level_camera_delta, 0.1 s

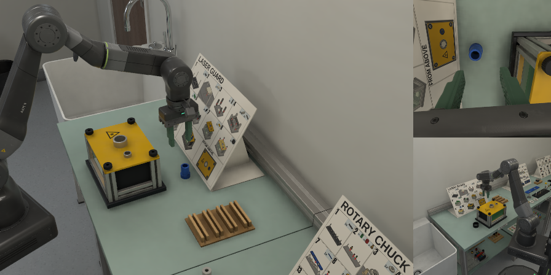R -92 890 1279, 0 100 0, -86 0 -51, 47. Base. Camera 1923, -1 57 82, 100 1 0

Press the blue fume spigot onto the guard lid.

R509534506500501500500 B500500500
